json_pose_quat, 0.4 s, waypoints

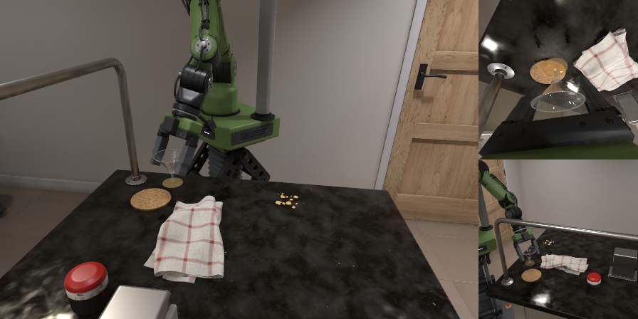R 390 312 991, 48 13 -87, -27 96 0, 81. Camera 683 976 1340, -55 -72 -42, -79 61 1
{"arm": {"position": [0.390, 0.312, 0.991], "rotation": [0.257, -0.130, 0.957, 0.035], "gripper": 0.081}}

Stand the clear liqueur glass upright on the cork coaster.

{"arm": {"position": [0.444, 0.299, 0.983], "rotation": [0.262, -0.084, 0.961, 0.022], "gripper": 0.075}}
